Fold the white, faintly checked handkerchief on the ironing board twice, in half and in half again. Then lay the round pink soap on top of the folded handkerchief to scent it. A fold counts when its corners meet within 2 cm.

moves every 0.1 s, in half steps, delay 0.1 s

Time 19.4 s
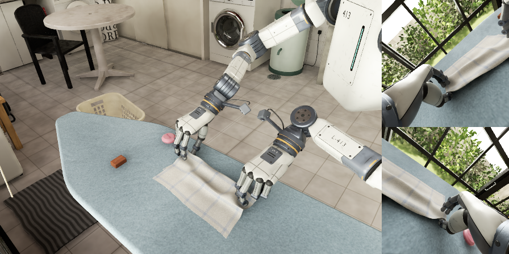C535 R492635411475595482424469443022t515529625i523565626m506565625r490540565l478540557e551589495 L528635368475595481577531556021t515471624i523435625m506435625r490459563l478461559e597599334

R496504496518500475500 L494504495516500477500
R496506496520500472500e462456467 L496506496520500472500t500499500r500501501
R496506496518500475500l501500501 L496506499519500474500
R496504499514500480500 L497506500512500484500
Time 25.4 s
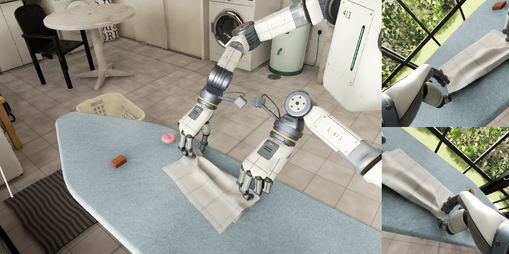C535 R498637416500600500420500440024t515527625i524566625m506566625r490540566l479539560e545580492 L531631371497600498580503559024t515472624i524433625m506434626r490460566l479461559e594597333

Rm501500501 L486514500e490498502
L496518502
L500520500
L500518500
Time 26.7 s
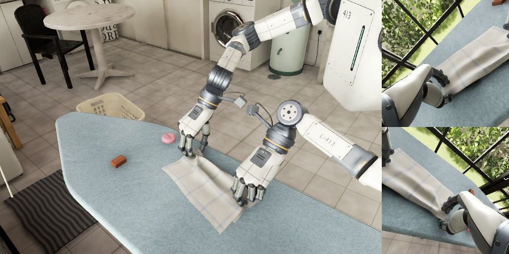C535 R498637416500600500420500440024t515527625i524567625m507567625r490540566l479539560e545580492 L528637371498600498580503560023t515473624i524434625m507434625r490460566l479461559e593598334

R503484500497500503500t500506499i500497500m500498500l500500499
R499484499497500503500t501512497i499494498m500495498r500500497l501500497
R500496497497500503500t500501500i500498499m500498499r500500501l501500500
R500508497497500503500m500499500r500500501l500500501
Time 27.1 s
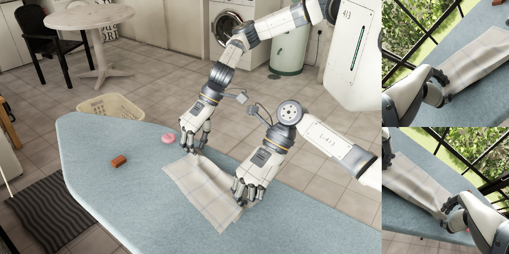C535 R499634416499600499420498440012t516535623i523562625m507563624r490540564l479539558e545579494 L528637371498600498580503560024t515473624i524434625m507434625r490460566l479461559e593598334

R501516499 Li500500501
R500520500
R499518499 L501508501t501494499i500502500m500502500
R499514499 L504508504499500501500t501488497i500505498m500505498r500500497l500500498
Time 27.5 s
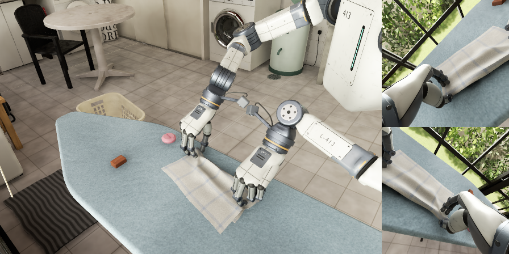C535 R499637416498600498420497440017t515531624i524563625m507563625r490540566l478539560e546581494 L528637371498600498580503560023t515473624i523434626m507434625r490460566l479461559e593598334

R501516501501500501500t501506499i500499500m500498500r500500499l501500499 L507508504t501485496i499507498m499507498
R504516504500500503500t501512497i499496499m500496498r500500497l501500497 L507508504500500500500l501500497
R506516505t502516496i499494499m499494498 L504506504499500501500r500500497
R504516504499500501500t502515496r500500497 L506506505t500497499i500503499m500502499l501499498
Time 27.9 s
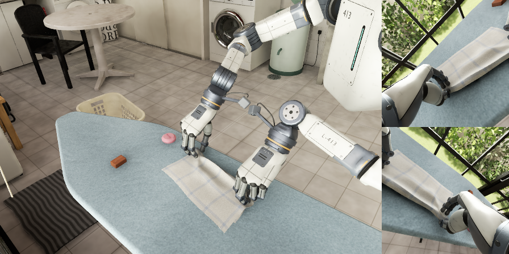C535 R499637416496600497420495440012t515533624i523561625m507560624r490540564l479539558e546581494 L529637372496600497580505560004t516459621i523440624m506440623r490460563l479460557e594598334

R503514503r500500497l501500497 L507506504t500498500i500503499m500502500r500500497l500500498
R507514507500500500500t500507498i500496499m500498500r500500497 L507506504499500499500t500498500r500500497l500500498
R509514508500500500500r500500497 L507506504497500500500t500498500i500503500m500502500l500500498
R509514508m500498500r500500497l500500498 L509506505t500498500m500502500r500499497l500499498
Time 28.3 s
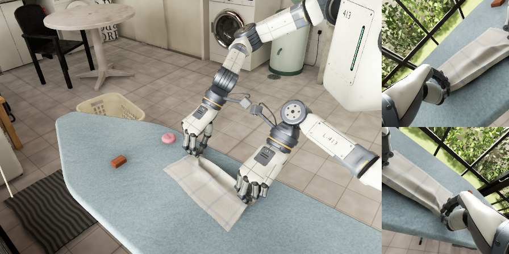C535 R500637416494600495420493440000t517544621i523559624m506557623r490540561l480539555e547582495 L530637372494600496580507560001t516457621i523441624m506442623r491460559l479460554e594599335

R509514508t499504499i499495499m500497499l500500498 L509506505t500498500i500504500m500503500l500499498
Rr500501497 Lt500497500
Rt499505498m500497499l500501498 Lt500497499i499505499m500503499r499499499l500499499
R504514507i499494498m500496499 L504508504t500496499i499506499m500504499l500499499
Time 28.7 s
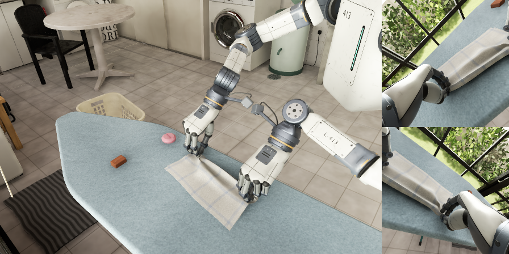C535 R500637416494600495420492440000t517544622i523559625m506557624r491540558l479539553e548583496 L531637373494600495580508560000t516456621i524441625m506443624r491459557l479459552e594599335

Rr499501499 Lr499499499
Rl500501499 Lt500496499i499506498r500499499
Rr499502499 Lt500495498i499506498m500504498r500498499
Rl500501500
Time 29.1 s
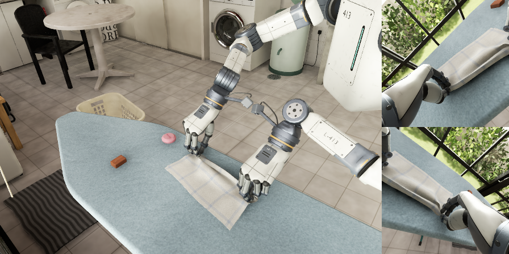C535 R501637416494600495420492440000t517544622i523559625m506556624r490541557l479541551e548583496 L531637373493600495580508560000t516456622i523443625m506443624r490458556l478458551e594599335

Rl500501500
hold
L504506501
R503504506e496492502 L503498500
R502492504 L501486499
R497472500 L498466496m500504499
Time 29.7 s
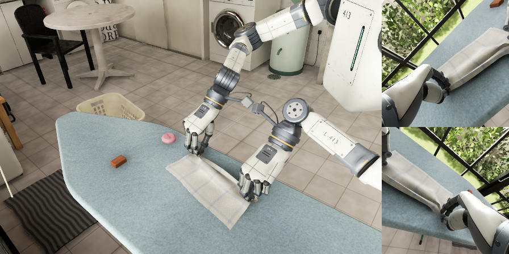C535 R501637417495600496420493440000t517544622i523558624m506556624r490543556l478542551e547582497 L531637373495600496580507560000t516456621i523444625m506445623r490457556l478458551e594599335

R491450495 L497448492
R478426488501500499500t500506498 L487426482501500499500
R467410477503500497500 L475410474503500497500t500494498
R452412466504500496500 L461412463503500494500e457464484
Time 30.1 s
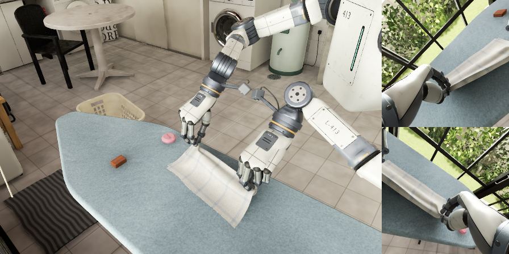C535 R498624415496600496420494440000t517543622i523557624m506556624r490543556l478542551e544577496 L529623370495600497580506560000t516456622i523444625m506445624r490457556l478458551e591597334

R439424459504500496500 L446426455503500494500
R428442451505500494500 L433444448503500494500
R423458447505500494500 L426458447505500494500i500504499
R438478455504500496500 L436476454504500496500
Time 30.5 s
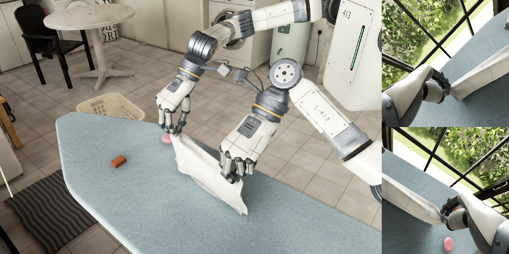C535 R484609405500600500420500440000t517543622i523557624m506556624r490543556l478542551e537567481 L517608360500600499580501560000t517455621i523446624m506445624r490457556l478458551e582590331

R454492467503500497500 L454492467503500497500m500504498
R461498471503500497500e501476429 L461498474503500497500t500495498i499503499
R461500471503500497500e506468421 L461500474503500497500
R465500476e509472423 L465500476503500497500
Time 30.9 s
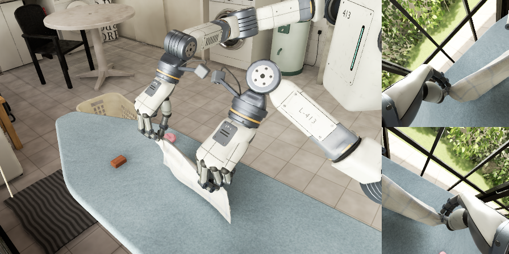C535 R474607397504600503420505440000t517543622i523557624m506556624r490543556l478542551e536561463 L507606352503600502580496560000t516455621i523446624m506445624r490457556l478458551e577586331

R481498488500502500500 L480500486
hold
hold
R499502501
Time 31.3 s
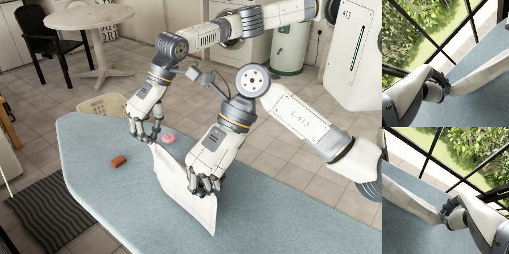C535 R471606395505600503420505440000t517543622i523557624m506556624r490543556l478542551e538557453 L503606350504600503580494560000t516455621i523446624m506445624r490457556l478458551e575585332

hold
hold
hold
hold
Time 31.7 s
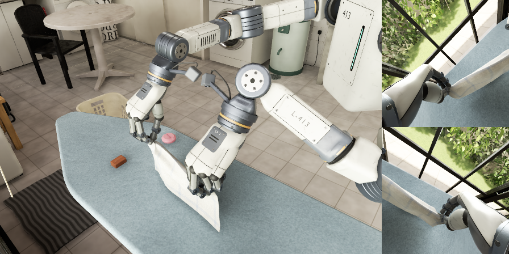C535 R471606395504600503420505440000t517543622i523557624m506556624r490543556l478542551e538557453 L503606350504600503580495560000t516455621i523446624m506445624r490457556l478458551e575585332

hold
hold
hold
hold
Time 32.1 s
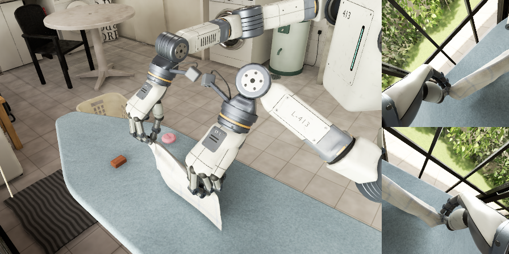C535 R471607395504600503420505440000t517543622i523557624m506556624r490543556l478542551e538557453 L503606350504600503580495560000t516455621i523446624m506445624r490457556l478458551e575585332

hold
hold
hold
hold
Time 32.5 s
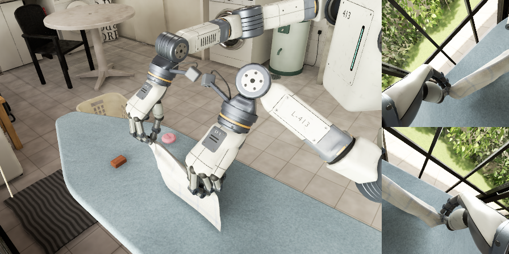C535 R471607395505600503420505440000t517543622i523557624m506556624r490543556l478542551e538557453 L503606350504600503580495560000t516455621i523446624m506445624r490457556l478458551e575585332

hold
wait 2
R515510514 L520514514
R535524527 L542528528
R545534537 L551536537
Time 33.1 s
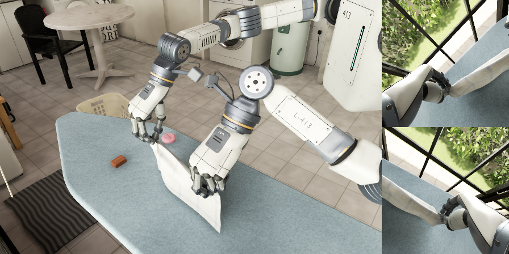C535 R473608397504600503420505440000t517543622i523557624m506556624r490543556l478542551e537558456 L506608352504600503580495560000t516455621i523447624m506445624r490457556l478458551e576586332

R549540538500500500500e497520579 L551542537
R548546534499500501500 L549546532499500501500
R545548531496500504500 L546548530496500504500
R543552530493500510500 L543550530492500509500
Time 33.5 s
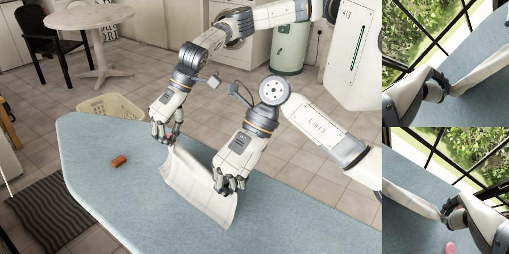C535 R483617404503600502420503440000t517543622i523557624m506556624r490543556l478542551e536563474 L517617360503600502580497560000t516455621i523447624m506445624r490457556l478458551e583591331

R541552530488500519500 L539550529486500517500
R538548527485500522500 L538550527484500523500
R536544526484500520500 L536546526485500522500
R532538522485498519500 L533538523486500520500e527516509
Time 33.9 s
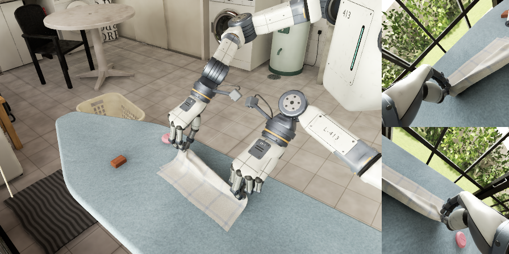C535 R491628411489599492420487441000t517544622i523557624m506556624r490543556l478542551e540572490 L525628366489599492579514559000t516455621i523447624m506445624r490457556l478458551e592596332

R529534519486498517500 L528532520488500516500
R522524515490500513500 L522524515490500513500
R510512510 L512514508
hold
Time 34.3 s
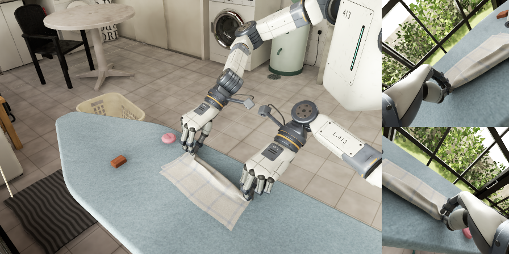C535 R497634414479596483423473442000t517544622i523557624m506556624r490543556l478542551e548582499 L530634370478596484577527557000t516455621i523446624m506445624r490457556l478458551e598599335

hold
hold
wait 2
R499500499
hold
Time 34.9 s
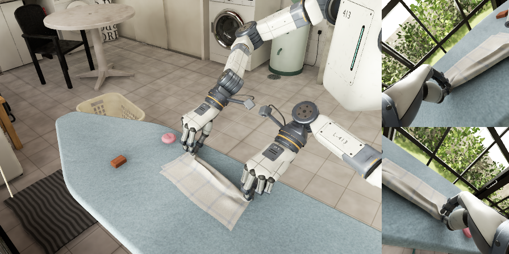C535 R497634414479596484423473442000t517544622i523557624m506556624r490543556l478542551e549582499 L530634370478596484577527557000t516455621i523446624m506445624r490457556l478458551e598600335

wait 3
Ri500496499
Rt499503499i500497499m500498499r500500501l500499501
R501500501t499495501i500501500m500502500r500499504l501499504
Rt498490502i500504501m500506501r500498509l500499505
R501500501t498488502i500505501m500507501r500498507l501498507
R506498503501500499500t499489502i501507501m500507501
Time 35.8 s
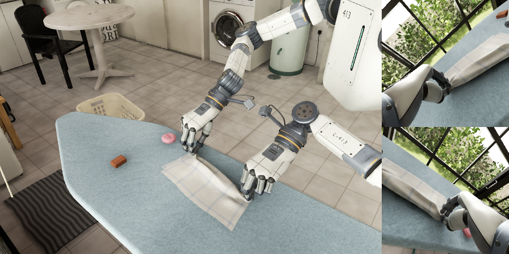C535 R497634414479596484423473442003t516540623i523558624m506558624r490541560l478541554e549582499 L530634370478596484577527557000t516455621i523446624m506446624r490457556l478458551e598600335

R509498505505500494500i500504501r500500502
R510494507510500487500t500496500i500504500m500503500r500500502
R512488508512500481500i500501500m500501500l500500501
R496474496516500477500e464446477
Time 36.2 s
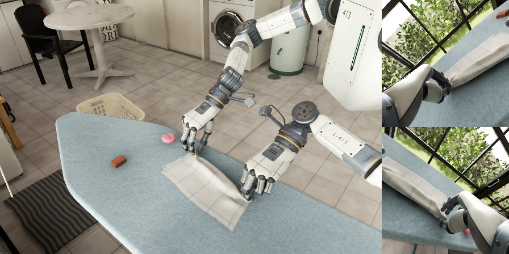C535 R498634416483598488422479442020t515529624i523565626m506565625r490540565l479539559e548580499 L530634370478596484577527557000t516455621i523446624m506446624r490457556l478458551e598600335

R472458480518500475500e453438450
R449462461516500477500
R437486444514500480500
R439502445511500486500
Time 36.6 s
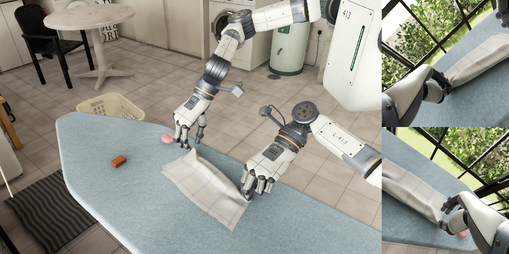C535 R494627412500600500420500440022t515528624i524565625m506565625r490540566l478539560e539569489 L530634370478596484577527557000t516455621i523446624m506446624r490457556l478458551e598600335

R450512453507500490500
R459518462507500493500
R464520466505500494500
R477514478503500497500
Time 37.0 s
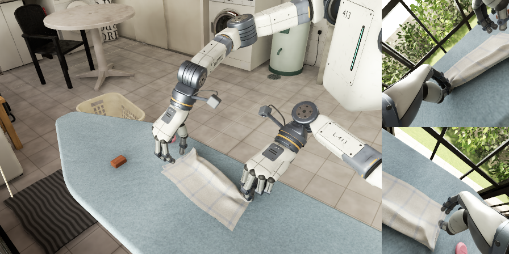C535 R483629402510599507421512440022t515528624i524565625m506565625r490540566l478539560e537568466 L530634370478596484577527557000t516455621i523446624m506446624r490457556l478458551e598600335

hold
hold
hold
hold
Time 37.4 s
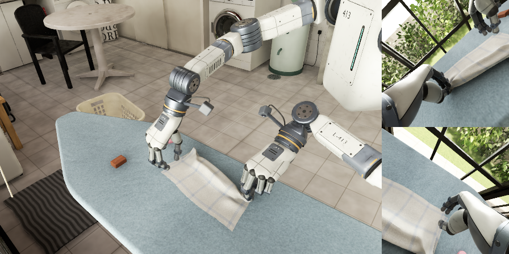C535 R480630399511599508421514441022t515528624i524565625m506565625r490540566l478539560e538568458 L530634370478596484577527557000t516455621i523446624m506446624r490457556l478458551e598600335

hold
R499522499
R500540497
R500534497
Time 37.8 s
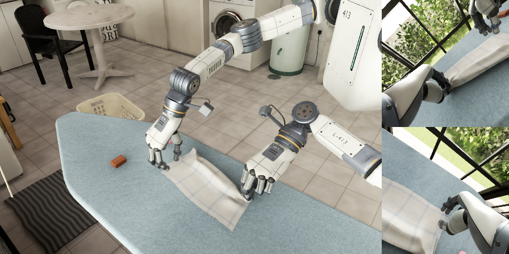C535 R480632399511599508421514441022t515528624i524565625m506565625r490540566l478539560e539569458 L530634370478596484577527557000t516455621i523446624m506446624r490457556l478458551e598600335

R499516499500500500500
R499508504 L500500500
R498506511
R498506517i500502501
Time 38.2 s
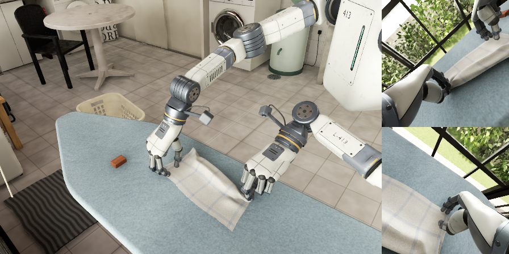C535 R480636398511599508421513441021t515528624i524563625m506564625r490540566l478539560e540571455 L530634370478596484577527557000t516455621i523446624m506446624r490457556l478458551e598600335

R496506521
R498508526i500502501m501501501
R501508525
R501508523
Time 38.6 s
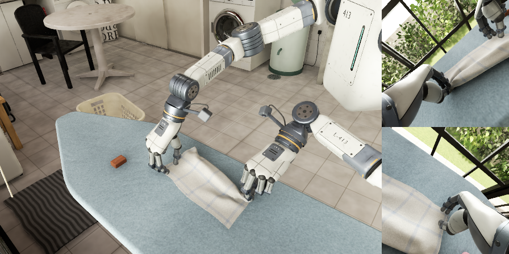C535 R479636401511599507421513440021t515528624i524565625m506565625r490540566l478539560e539571459 L530634370478596484577527557000t516455621i523446624m506446624r490457556l478458551e598600335

R502504518
R502494513m499499499
R507478504
R532454492e488472536
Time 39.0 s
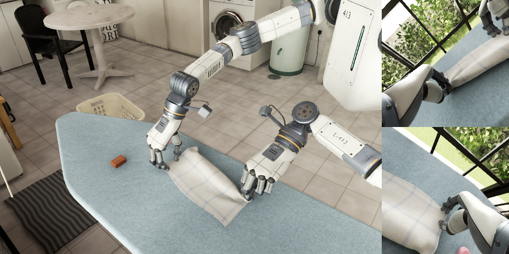C535 R479636404511599508421514441022t515528624i524566626m507565626r490540566l478539560e538571463 L530634370478596484577527557000t516455621i523446624m506446624r490457556l478458551e598600335

R555444486i500499499
R542462490
Rm500501501
hold
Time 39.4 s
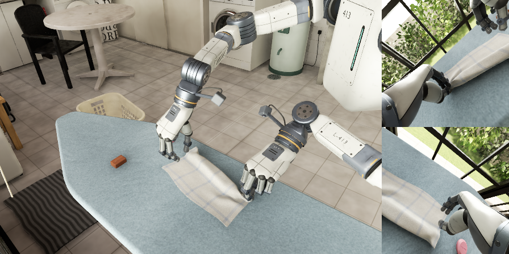C535 R488626402511599508421513441021t515528624i524565625m506564625r490540566l478539560e536566470 L530634370478596484577527557000t516455621i523446624m506446624r490457556l478458551e598600335

hold
hold
R501500501
R525500494501500499500
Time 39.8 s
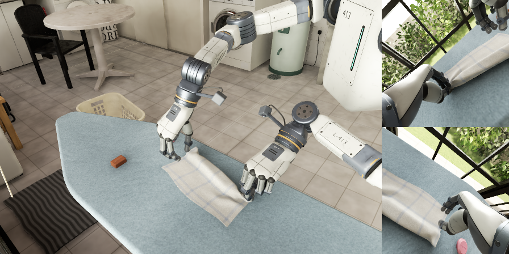C535 R488626402511599508421514441022t515528624i524565625m506565626r490540566l478539560e536566470 L530634370478596484577527557000t516455621i523446624m506446624r490457556l478458551e598600335

R566500480504500496500
R593500475505500494500
R594500482505500491500
R576512492e500502508
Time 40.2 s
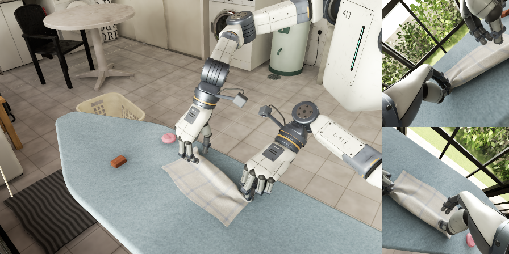C535 R503626399514598511421518441022t515528624i524565625m506565626r490540566l478539560e536566472 L530634370478596484577527557000t516455621i523446624m506446624r490457556l478458551e598600335

R555530503
R533538509501500499500
R520532511
R514524508
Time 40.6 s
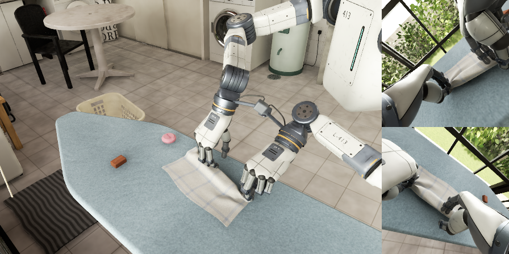C535 R513632400517598512422521441022t515528624i524565625m506565626r490540566l478539560e537569474 L530634370478596484577527557000t516455621i523446624m506446624r490457556l478458551e598600335

R510520507
R506518505
R503510503
R499488504
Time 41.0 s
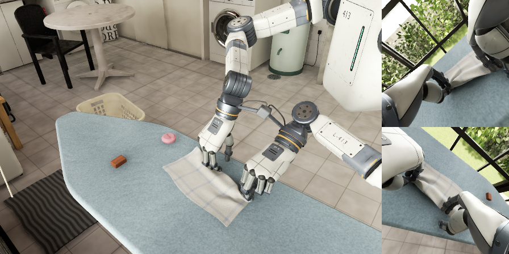C535 R515636401517598512422521441022t515528624i524565625m506565626r490540566l478539560e538571476 L530634370478596484577527557000t516455621i523446624m506446624r490457556l478458551e598600335

R496462507
R478450520
R452462545
R437480561
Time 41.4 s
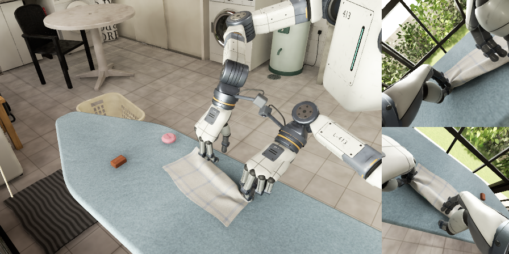C535 R512628405517598512422521441022t515528624i524565625m506565626r490540566l478539560e537568478 L530634370478596484577527557000t516455621i523446624m506446624r490457556l478458551e598600335

R440492561
R461510551e505494530
R494532533
R515542517
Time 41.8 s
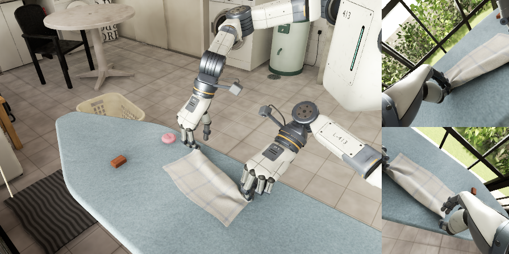C535 R501629416517598512422521441022t515528624i524565625m506565626r490540566l478539560e538566486 L530634370478596484577527557000t516455621i523446624m506446624r490457556l478458551e598600335

R516534509
R510522507
R507518504
R506512503
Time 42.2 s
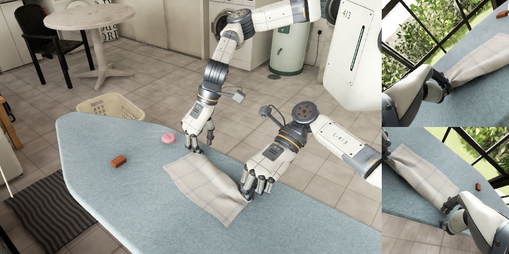C535 R504635419517598512422521441022t515528624i524565625m506565626r490540566l478539560e539569489 L530634370478596484577527557000t516455621i523446624m506446624r490457556l478458551e598600335

R501504501
R500480506497500503500t500495501i500506501m500506500
R498440511495500509500i500507501m501507500
R496430513493500510500t500496500i500505500m500505499
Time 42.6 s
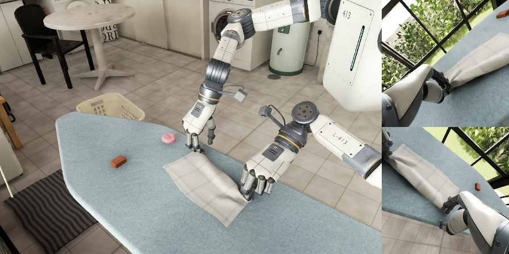C535 R504633420515598511421518441026t515526624i524568626m506568626r490540566l478539560e540569491 L530634370478596484577527557000t516455621i523446624m506446624r490457556l478458551e598600335

R500464506i500501500m500501500
Rm500499500
Ri500499500
hold
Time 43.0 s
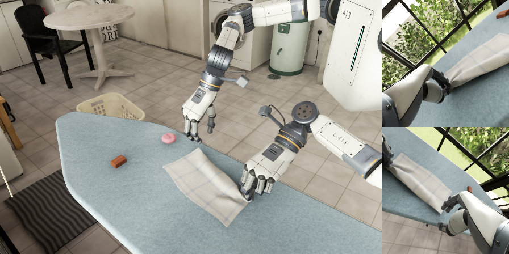C535 R504625421511599508421514440032t515524624i524571626m506571625r490540566l478539560e540565495 L530634370478596484577527557000t516455621i523446624m506446624r490457556l478458551e598600335

R500500500
R503486511499500501500t500497500i500503500m500503500 L499494501495504506500
R514462532496498504500 L494484503485510516500
R520446546493496507500t500495500i500505500m500505500e523470560 L493476504477514522500
R521446550493496507500t500496500 L492474506475516521500
